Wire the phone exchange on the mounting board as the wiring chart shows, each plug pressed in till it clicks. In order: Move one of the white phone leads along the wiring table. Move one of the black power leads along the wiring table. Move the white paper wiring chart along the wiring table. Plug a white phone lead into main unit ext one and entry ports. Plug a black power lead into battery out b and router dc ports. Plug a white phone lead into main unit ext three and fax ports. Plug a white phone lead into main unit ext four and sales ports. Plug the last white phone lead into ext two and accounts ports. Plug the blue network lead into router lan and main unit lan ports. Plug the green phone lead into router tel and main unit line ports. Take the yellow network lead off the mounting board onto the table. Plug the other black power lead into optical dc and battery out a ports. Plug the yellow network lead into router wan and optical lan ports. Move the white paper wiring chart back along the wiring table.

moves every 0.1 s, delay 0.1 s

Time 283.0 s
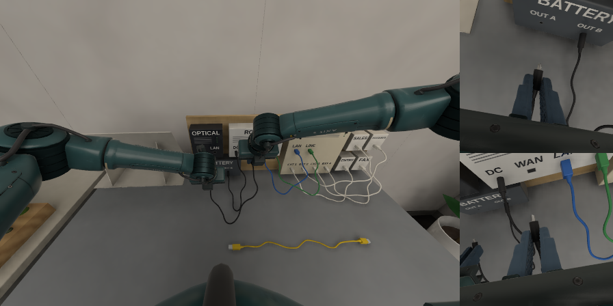C537 R521589354500585553600498503011e589518302 L484612355498584554600501502011e417538304

hold
hold
hold
hold
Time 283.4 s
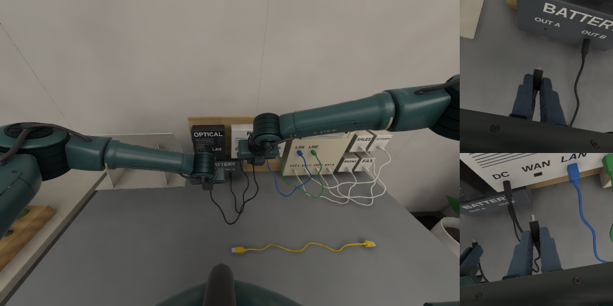C537 R520589354500585553600498503011e589518302 L483612355498584555600502502011e417538304

hold
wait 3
L500501501
R500500501 L500508505
R501499503 L500515510
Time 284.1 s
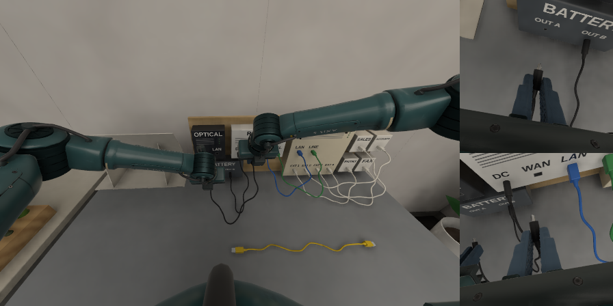C537 R520589354500585553600498503011e589518302 L483613356498584555600501502011e417538304

R501499503499500500500 L501520515
R501499503 L502522518
R501500502 L501518519
R500500502499499500500 L500513519
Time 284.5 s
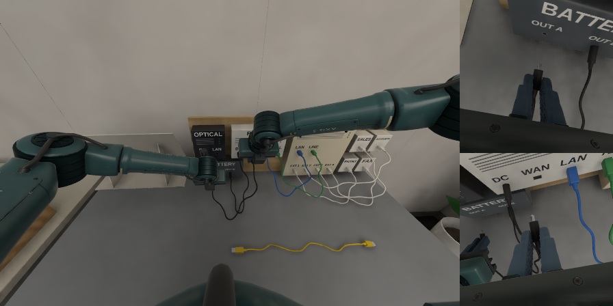C537 R521589355500585552600498503011e589518302 L484621362498584554600502502011e421544306

R500500502 L498507518499500500500
R500499502 L498503516
R501499502 L499501512
L500501508
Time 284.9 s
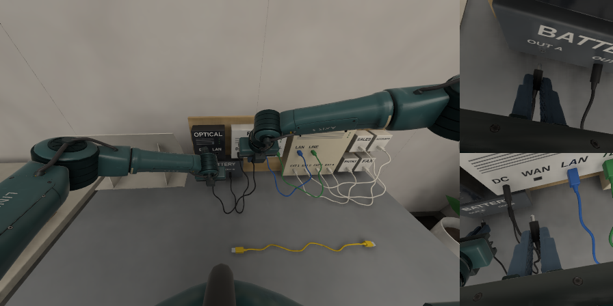C537 R521589356499586551600498504011e589518302 L483624370498585553600502502011e424547306

R500500501
L500500501
hold
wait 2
L500499502
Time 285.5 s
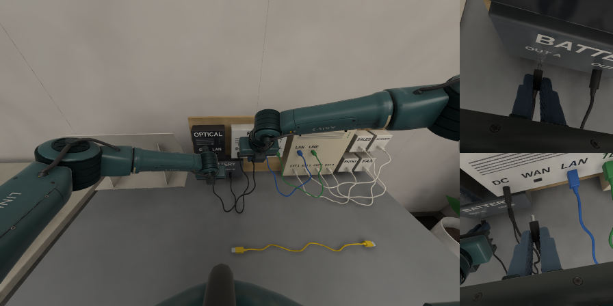C537 R521589357499586552600498504011e589518302 L484624371498584554600502502011e425547307

L499498504499499500500
L499498504
L500500504
L500501505
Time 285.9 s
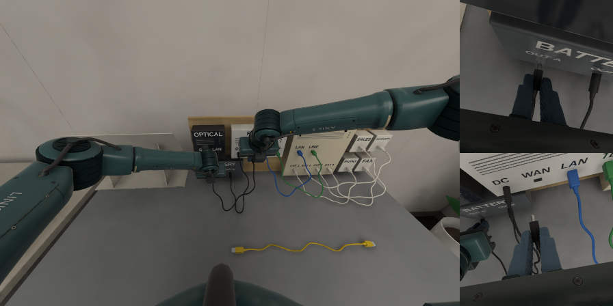C537 R521589357499586552600498504011e589518302 L483624373497585553600502503011e426547307

L500502505
L499501504
L499501504
L499500506
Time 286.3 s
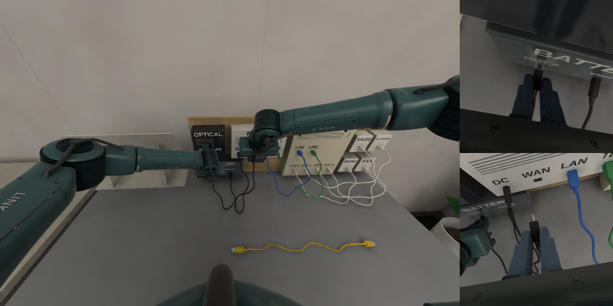C537 R521588357499586552600498504011e589518302 L483624374497585553600502502011e427548307

L500499508
L500499510
L499499511
hold
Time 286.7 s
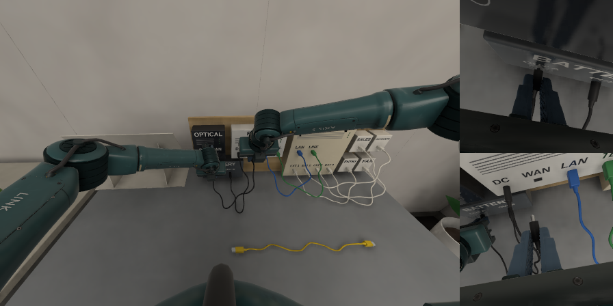C537 R521588357499586552600498504011e589518302 L483625376497586552600502503011e428548307

hold
L500499504
L500499502
L500499501
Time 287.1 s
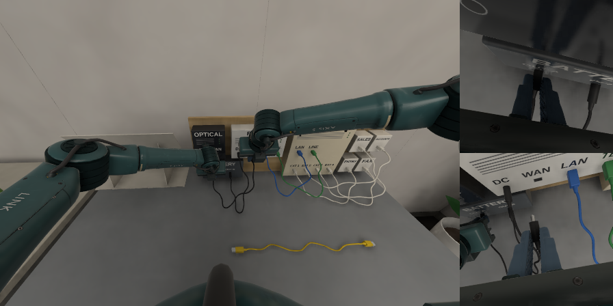C537 R521588357499586552600498504011e589518302 L483625376497586552600502503011e428548307

hold
hold
hold
L500499501501500499519
hold
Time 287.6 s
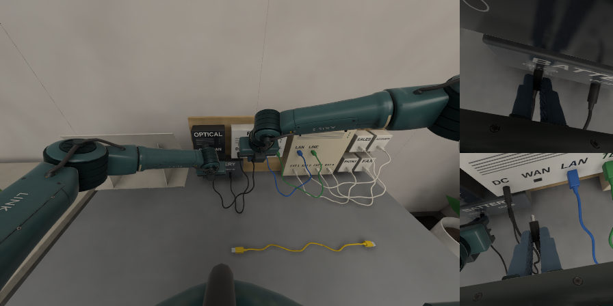C537 R521589357499586552600498504011e589518302 L483624376497585552600502503011e428548307

hold
hold
hold
hold
L500495497
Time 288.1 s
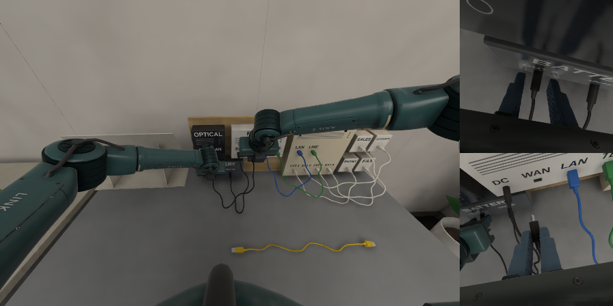C537 R521589357499586552600498504011e589518302 L483624376498585553600501503030e427548307

L500485490
L499474482
L498467475
L497465469
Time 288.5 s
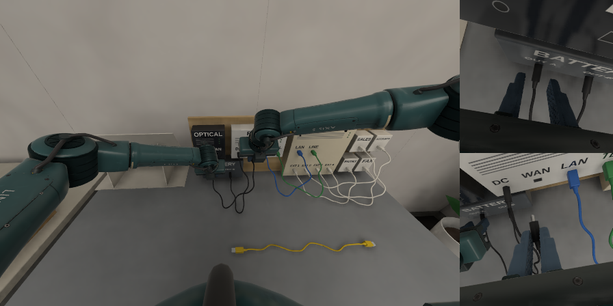C537 R521589357499586552600498504011e589518302 L483618372498585553600501503030e423544306

L495465465500500501500
R494500500 L492465463500501501500
R482501499 L491465462500501500500
R468502499 L487466462
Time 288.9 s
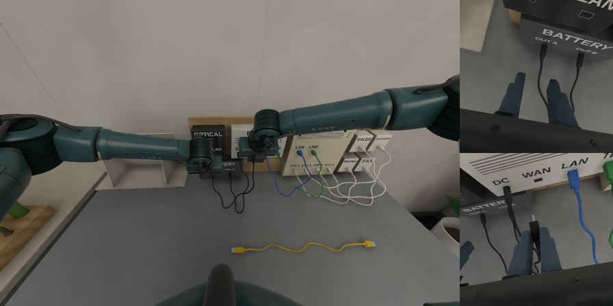C537 R520589357499586552600498504011e588518303 L481602357498584554600501502030e414533303

R457503498 L482469464500500500500
R451505498 L472473471
R449504497 L460481480e462488471
R449504497 L452487487
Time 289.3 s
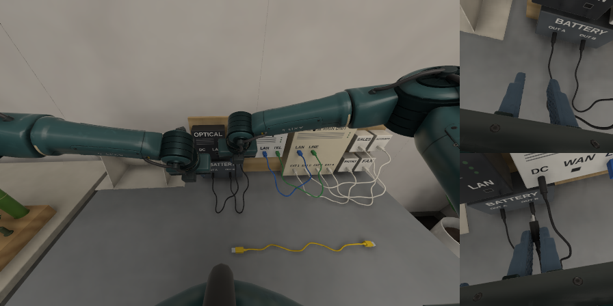C537 R503590356500586551600498504011e573519308 L473589343499584555600501501030e401525295

R450503497 L451490490
R453505499 L453491491
R458509502 L454492492
R470512509 L460493494
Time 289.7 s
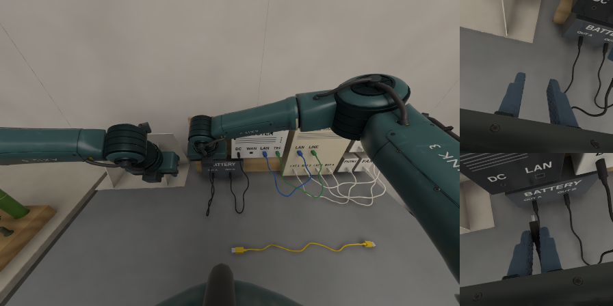C537 R481592355500586551600498504011e553523311 L452584338499584554600501501030e383525279

R484514518 L469495495
R495513524 L481497497
R500508523 L492499499
R501503518
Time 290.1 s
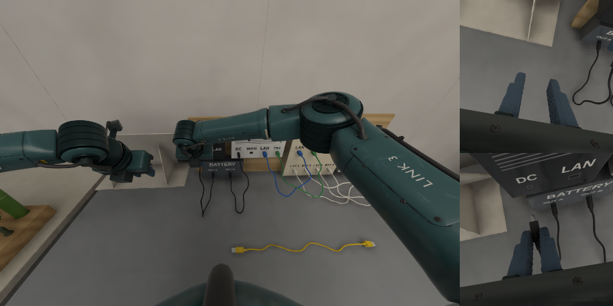C537 R473598362500586551600498504011e542529311 L438581336499584554600501501030e374528266

R500501513
R500500509
hold
hold
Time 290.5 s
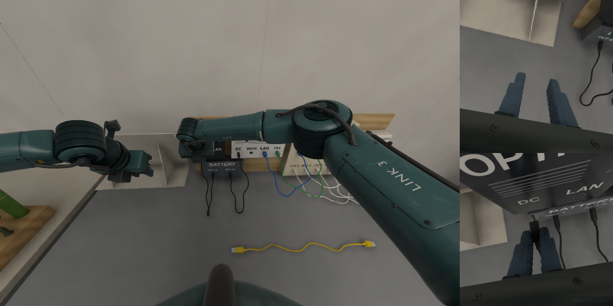C537 R473599369499586551600498504011e540532311 L437581336498584554600501501030e374528266

hold
hold
R501499503504501500500
R502499506507502500500
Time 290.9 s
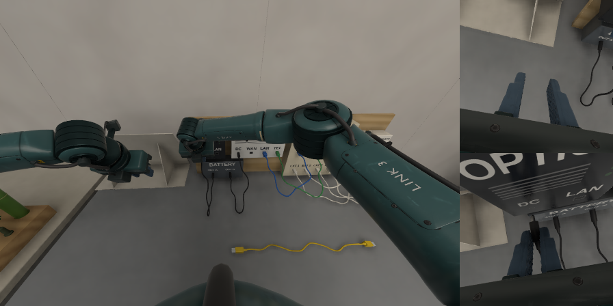C537 R473598369499585552600498504011e540532311 L437581336498584554600501501030e374528266

R501499506
R499500506
R499502505
R500502504
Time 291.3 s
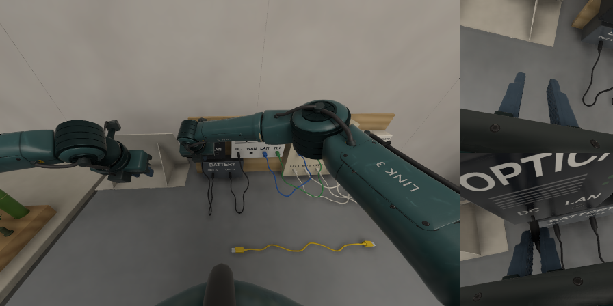C537 R473598372500582557600498502011e540532311 L437581336498584554600501501030e374528266

R501502505
R501502506
R500501508
R500499510
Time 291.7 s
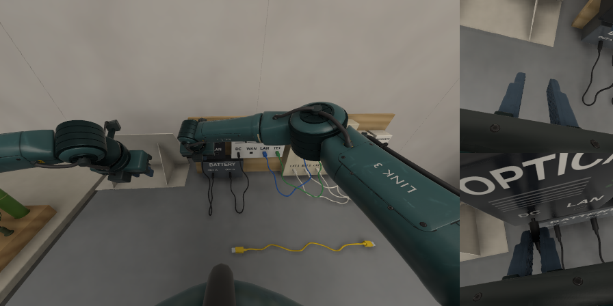C537 R473599373500583556600498503011e539533311 L438581336498584554600501501030e374528266

R500499512
R500499513
hold
R501500510503500501500
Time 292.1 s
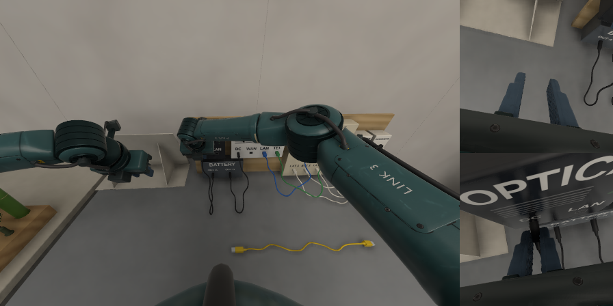C537 R473599374501584555600497502011e537534311 L437581336498584554600501501030e374528266

R501500507
R501501504
hold
hold
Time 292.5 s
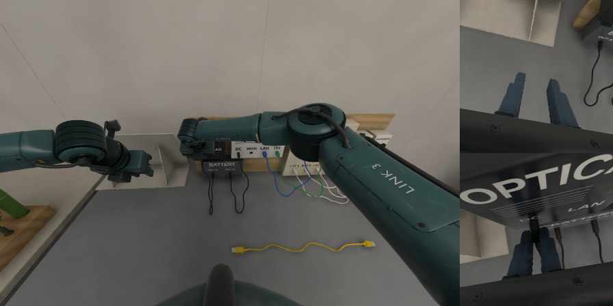C537 R473599374500583556600498502011e538533311 L437581336498584554600501501030e374528266

R501501504501500500519
hold
hold
hold
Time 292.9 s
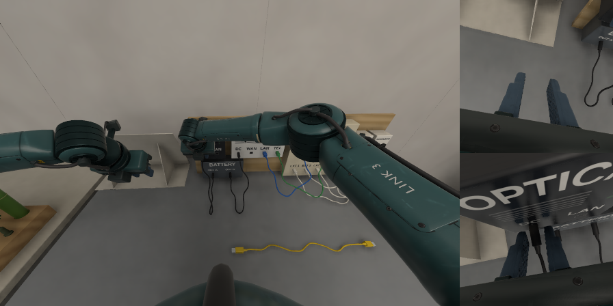C537 R473599374500582557600498502027e539533310 L438581336498584554600501501030e374528266

R500498498
R500490493 L502502499500497500500
R502482485500502500500 L504504497500493500500
R505479471500505500500 L506507495500489500500e510493514
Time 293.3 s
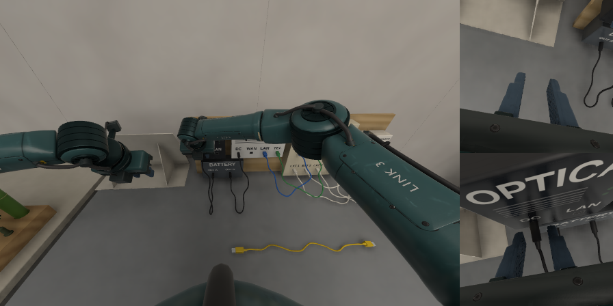C537 R473596372501582557600498502030e539532310 L438582335497584554600501505030e375528266

R510482461499509500500e512473497 L507509494500486500500e512494518
R521491458499513500500 L509510493500485500500
R532500461499516500500 L511512492500484500500
R542506470499517500500 L513512492500484501500
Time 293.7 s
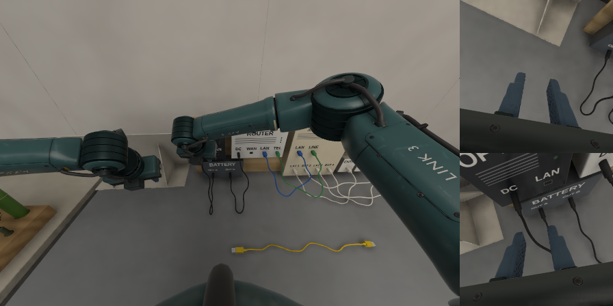C537 R480590356509582556599498487030e545522310 L441586333485584552597501525030e379526274

R549508481499517500500 L514511492500484500500
R552510486499516500500 L514511492500484500500
R552511487499515500500 L515511492500484500500
R551511486499516499500 L517511492500484500500
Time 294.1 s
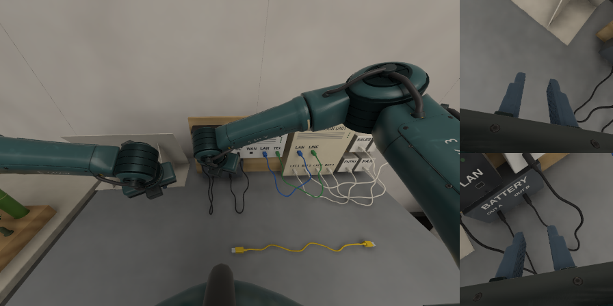C537 R500594347521583552593499464030e557518309 L447591329473584547588501548030e388526285

R551511484499517499500 L519510492500484500500
R551511484499517500500 L520511492500484500500
R552511485499516500500 L522511493500484500500e533505522
R553511484499517500500 L524511493500484500500
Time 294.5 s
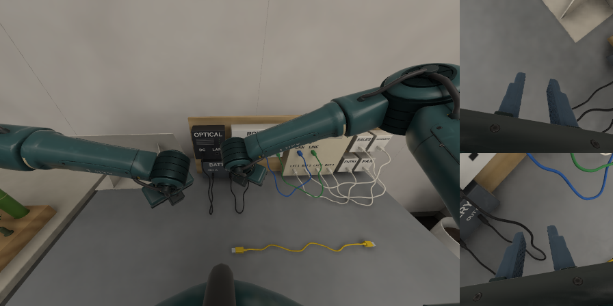C537 R522598340533583544581499442030e571518308 L455596326462584539573501568030e401529296

R553511483499517500500e534501490 L525510492500484500500
R552512483500518500500e533502488 L526511491500484499500e537501516
R550512482500518500500e532505487 L527512491500484499500e538499514
R548512480499518500500e531507487 L529512492500484500500e539502511
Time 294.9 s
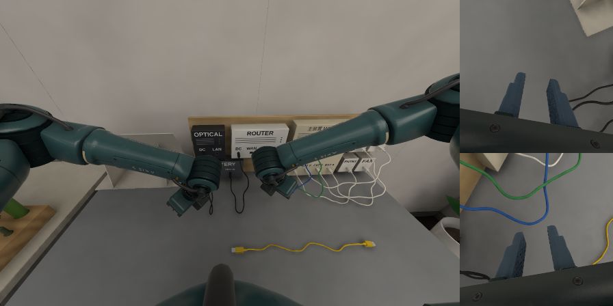C537 R545603333543584534563499423030e587519304 L466600322454584529554501584030e417530304

R545512480499518500500e531509486 L530512492500484500500e542501509
R542512482499518500500e533518484 L531512493500484500500e540504507
R541511483499518500500e533519481 L533511494500484500500e538511506
R540511483500518500500 L534512492500484499500e539505502
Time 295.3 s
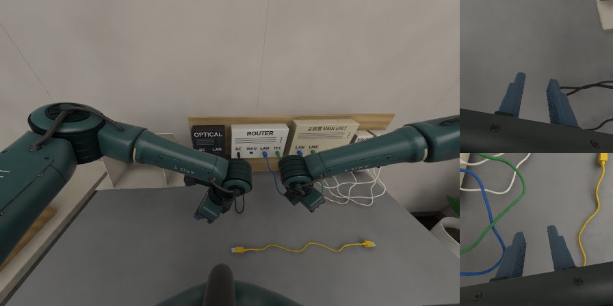C537 R564608325550584520540498408030e601524297 L479606319448584516532501595030e435531308

R538511482500518500500e528515479 L534512491500484499500e539503499
R535511483500517501500e527517477 L532509493500486500500
R533510485500516500500e523514478 L530509494500487500500
R527509487500513500500e516510482 L524508495500489499500
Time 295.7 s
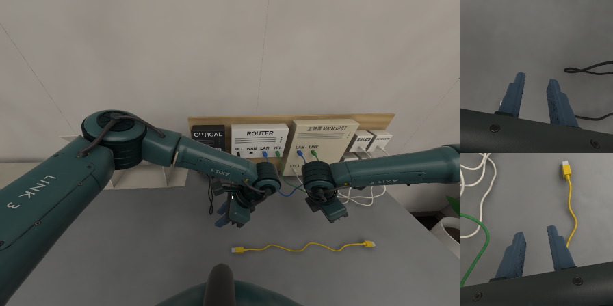C537 R580613317552585507515499401030e614531287 L493610315445584504509501600030e452535308

R520506490500509500500e511506486 L518506496500492499500
R511503495500505500500e505502493 L510503498
L503501500500499500500
hold
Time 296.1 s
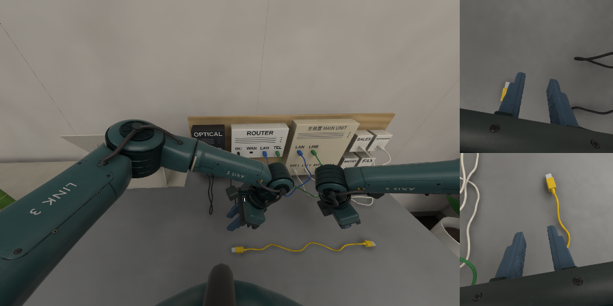C537 R588615314553585500503498400030e619534280 L499612314446584498499501600030e459539307

hold
B499499500
L500500500 B497495500
B493487499
B488479499
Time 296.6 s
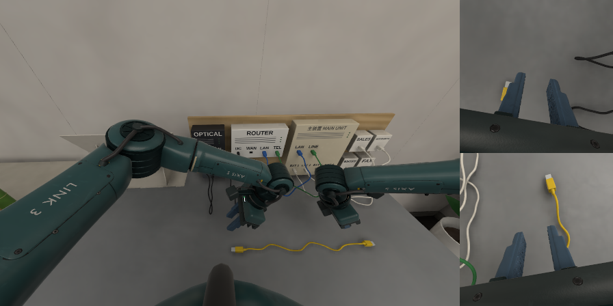C537 R588615314553585500503498400030e620534280 L500612314446584498499502600030e460539307

B485474499
R501500499 B484473499
B486476499
B490483499
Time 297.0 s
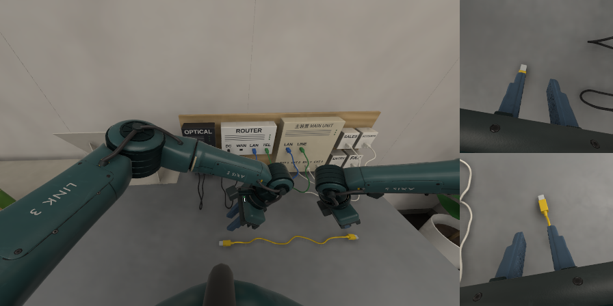C537 R587615314553585500503498400030e619534281 L499612314446584498499501600030e459539307

B495491499
hold
hold
hold
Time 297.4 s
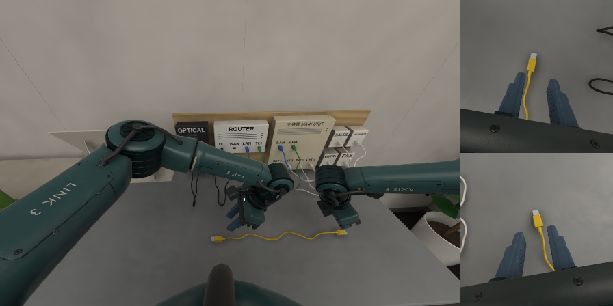C537 R587615314553585500503498400030e619534280 L499612314446584498499501600030e459539307

hold
hold
R502510500500499500500e501507500 L497511498
R504522500500498500500e501517500 L494523497
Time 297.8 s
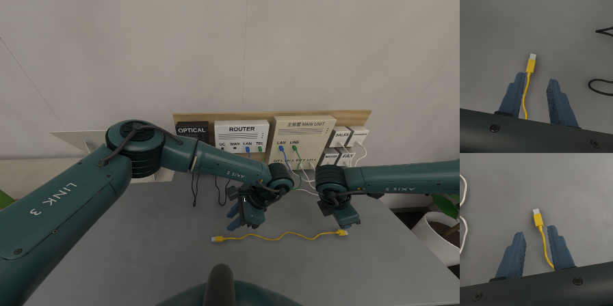C537 R588616314553585500503499400030e620534280 L499613314446584498499501600030e459539307

R507531500500497500500e502521499 L492532496
R511533501500497500500 L490534497
R513530501e503517496 L488531497e497511500
R513526501 L487526498e493513500
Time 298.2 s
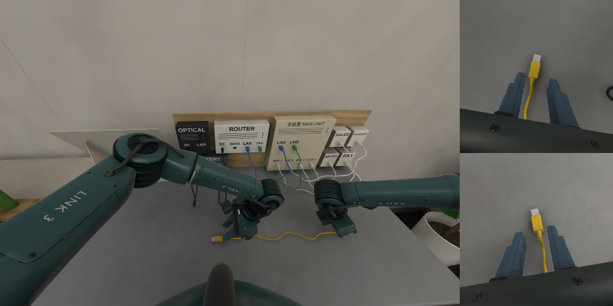C537 R591629314553585502507498400030e620541280 L495626312446584498499502600030e458545307

R510519501 L489519499
R507513501 L492514499
R504507500 L496507500
L499502500
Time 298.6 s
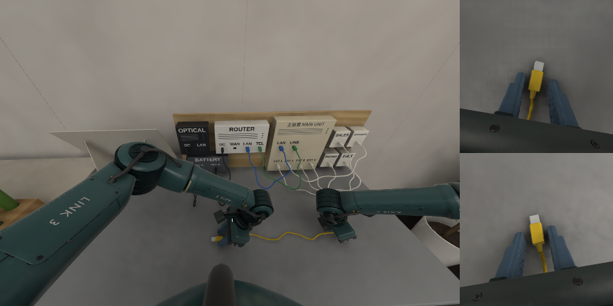C537 R595637314553585502507498400030e621545280 L491634312446584498499501600030e456550307

hold
hold
hold
R499501500500503500500
R498501500500506500500
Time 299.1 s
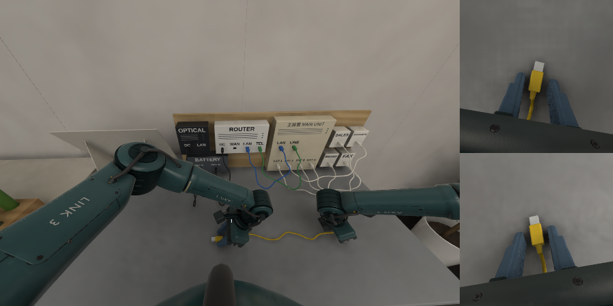C537 R595637314553585502506498400030e621545279 L491634312446584498499501600030e456551307

R496501500500507500500
R494501500500507501500
R494501500500507501500
R496501500500505501500
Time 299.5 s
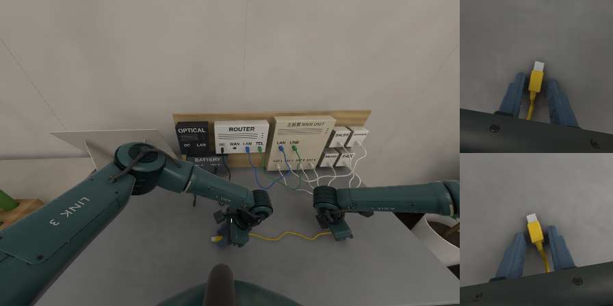C537 R594637314553585496496498400030e619546281 L491634312446584498499501600030e456551307

R497501500500503501500
hold
hold
hold
R493492500 L505491501
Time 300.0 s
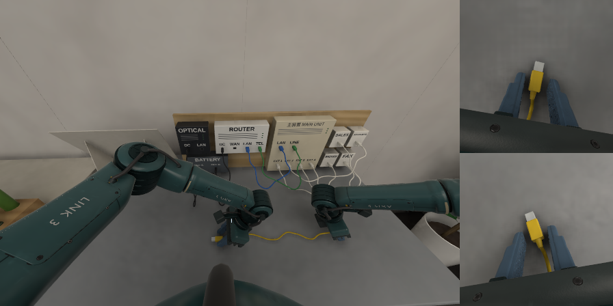C537 R594637314553585494492498400030e619546282 L491634312446584498499501600030e456551307

R487482501 L512481501
R484473501 L517474501
R483471501 L517472500
R485475501 L514476500
